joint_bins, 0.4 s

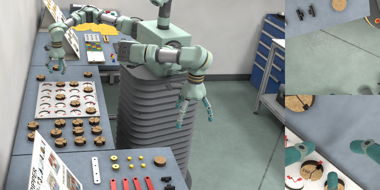R joints 98 61 -107 99 -116 95 8, 480 -381 67, 0 1 -100, -100 -2 0, 59, tips 0 -37 146, 33 18 146, -33 19 146. L joints 108 16 69 111 -70 -121 0, 209 569 261, 0 0 -100, 0 -100 0, 142, tips 0 82 147, 71 -41 147, -71 -41 147. Torso joints 331. Base. Camera 903 1466 932, -42 -78 -47, -90 44 8

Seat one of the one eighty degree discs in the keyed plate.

131 151 120 104 133 125 100 106 128 128 128 128 128 128 128 128 128 127 128 129 128 129 128 128 255 128 128 128 128 128 128 128 128 128 129 128 128 128
